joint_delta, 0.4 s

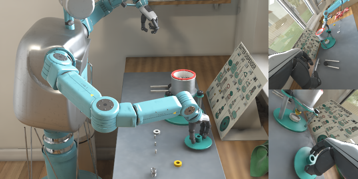R joints 80 51 -67 75 92 -57 -29, 632 -295 42, 0 0 -100, 70 71 0, 42, tips 15 18 124, 24 75 126, 6 75 125. L joints 115 77 -72 120 104 -78 6, 450 287 273, 0 0 -100, -76 64 0, 13, tips 17 -27 106, 17 -67 107, 7 -43 74. Torso joints 200. Base. Camera 448 -1522 865, -4 89 -45, 100 3 -3

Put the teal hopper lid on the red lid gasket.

R500500500500500500500471t500515500i500485500m500486500 L500500500500500500500501t500500500i500500500m500500499 B500500500
